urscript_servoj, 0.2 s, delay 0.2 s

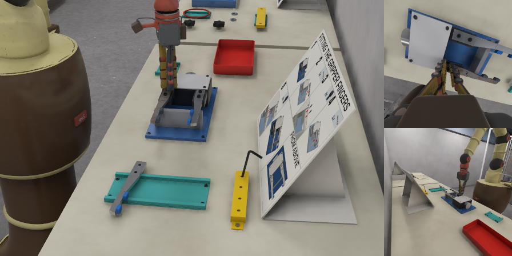R joints -10 2 39 109 0 29 -22, 457 74 91, 0 -1 -100, 54 -84 0, 9. Torso joints 254. Base. Camera 984 -1097 691, -32 80 -50, 93 36 -1
servoj([-0.1707, 0.0425, 0.6786, 1.9035, -0.0081, 0.5141, -0.3889])
rq_move(238)
set_torso([0.254])
set_base([0.000, 0.000, 0.0000])

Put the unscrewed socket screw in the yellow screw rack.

servoj([-0.1744, 0.0381, 0.6785, 1.9107, -0.0071, 0.5109, -0.9864])
rq_move(241)
set_base([0.000, 0.000, -0.0001])
